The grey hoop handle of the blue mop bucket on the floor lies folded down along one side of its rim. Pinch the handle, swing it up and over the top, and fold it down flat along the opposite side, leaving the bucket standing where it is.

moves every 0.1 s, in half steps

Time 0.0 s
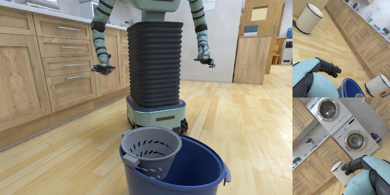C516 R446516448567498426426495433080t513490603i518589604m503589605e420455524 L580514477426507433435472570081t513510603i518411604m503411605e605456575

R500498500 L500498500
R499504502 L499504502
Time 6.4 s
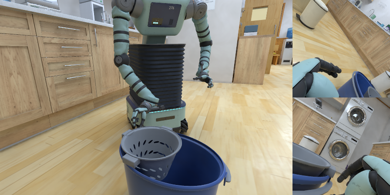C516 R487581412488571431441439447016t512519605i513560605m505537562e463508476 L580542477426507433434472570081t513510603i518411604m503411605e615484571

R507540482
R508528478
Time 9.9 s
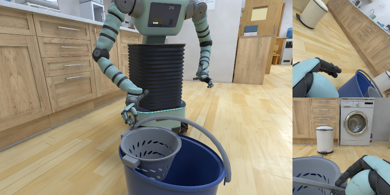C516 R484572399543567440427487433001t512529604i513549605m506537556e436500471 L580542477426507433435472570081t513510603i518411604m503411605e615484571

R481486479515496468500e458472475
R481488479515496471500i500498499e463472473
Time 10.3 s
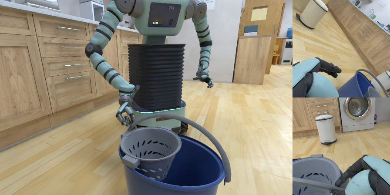C516 R482570396557563447428508431001t512529604i514548604m506537556e428495466 L580542477426507433434472570081t513510603i518411604m503411605e615484571

R494496495t500503500i500499500
Ri500500501m500500501
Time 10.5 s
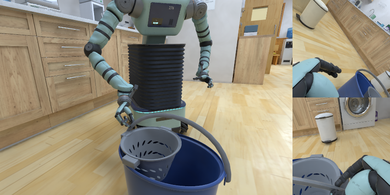C516 R481570395559562448428510431001t512529604i514548605m506537556e427494466 L580542477426507433434472570081t513510603i518411604m503411605e615484571

hold
Ri500499499
R498498499501500498500t500504499i500497499
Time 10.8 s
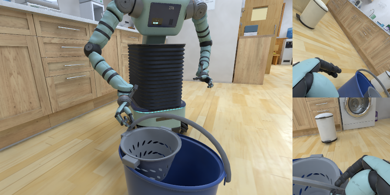C516 R481570396559562448428510431001t512529604i514548605m506537557e427494466 L580542477426507433434472570081t513510603i518411604m503411605e615484571

R495496493504500493500
R489494488507500485500t500505499
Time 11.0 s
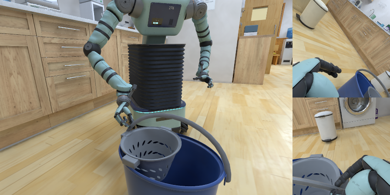C516 R480570395561561449429514431001t512529604i514547605m506537557e426493465 L580542477426507433434472570081t513510603i518411604m503411605e615484571

R484494481512500476500
R483496477516500469500
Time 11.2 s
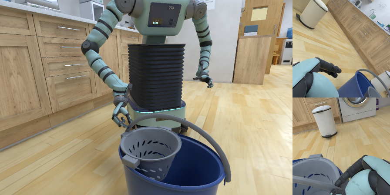C516 R479569392567557452431525432000t512529604i513547605m506537557e425491464 L580542477426507433434472570081t513510603i518411604m503411605e615484571

R481498476517502468500
R481500476519502469500
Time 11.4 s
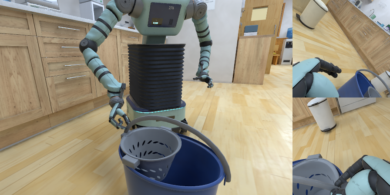C516 R478569390572552455433535434000t513530604i513548605m506537557e423490462 L580542477426507433434472570081t513510603i518411604m503411605e615484571

R481504479518504470500
R481506479518506470500
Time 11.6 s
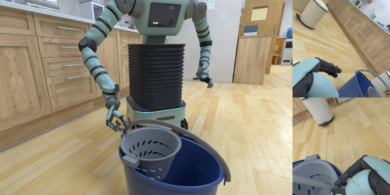C516 R475570387578545457438550439000t513530604i513548605m506537557e422489461 L580542477426507433434472570081t513510603i518411604m503411605e615484571

R481508479519506469500i501496499
R484510478520506470500
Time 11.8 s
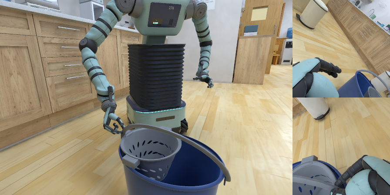C516 R473571385583538459444562445000t513530604i514547605m506537557e423489461 L580542477426507433434472570081t513510603i518411604m503411605e615484571

R486514480519508472500
R486516483519510472500
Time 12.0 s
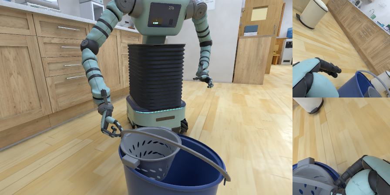C516 R472573382585532459450571452000t513530604i514547605m506537557e425490460 L580542477426507433434472570081t513510603i518411604m503411605e615484571

R487518484521512473500e535518490
R489520485521514476500e540520490
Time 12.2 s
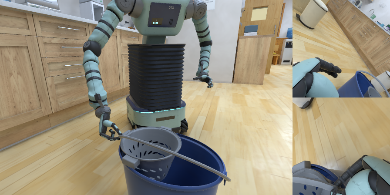C516 R470575380586526457456580460000t513530604i514547605m506537557e429492459 L580542477426507433434472570081t513510603i518411604m503411605e615484571

R489522488520516477500e546520487
R491524489521518479500e550518482
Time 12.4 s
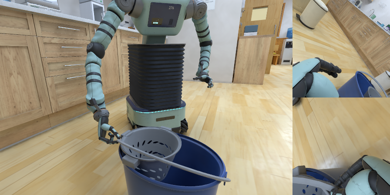C516 R469578379586522453461587469000t513531604i514547605m506537557e434495458 L580542477426507433434472570081t513510603i518411604m503411605e615484571

R494526492521520481500e550514479
R495526496523522486500e548510475
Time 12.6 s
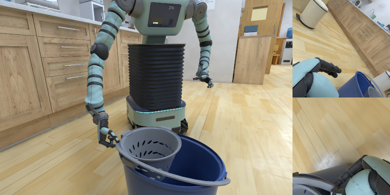C516 R469581378583520448465592480000t513531604i514547605m506537557e439496456 L580542477426507433434472570081t513510603i518411604m503411605e615484571

R497526497523526488500e542504473
R500526500523526491500e539502473
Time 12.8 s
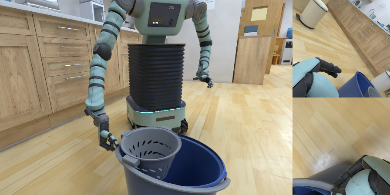C516 R468585377579521442468595492000t513531604i514547605m506537557e443497453 L580542477426507433434472570081t513510603i518411604m503411605e615484571

R502518501518520494500e531502479
R502510501510512498500e520500486
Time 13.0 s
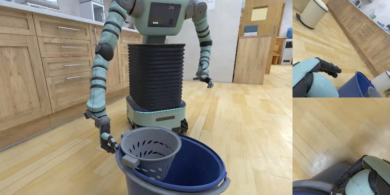C516 R468587377575523438470595499000t513531604i514548605m506537557e446497451 L580542477426507433434472570081t513510603i518411604m503411605e615484571

Re513500490
Rt498502500
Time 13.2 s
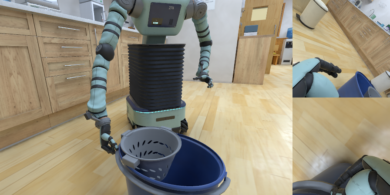C516 R468588377575524438470595500000t513531604i514548605m506537557e447497451 L580542477426507433434472570081t513510603i518411604m503411605e615484571

hold
hold
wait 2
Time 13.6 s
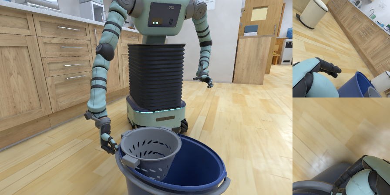C516 R468588377575524438470595500000t513531605i514548605m506537557e447497451 L580542477426507433434472570081t513510603i518411604m503411605e615484571

R504494501
hold
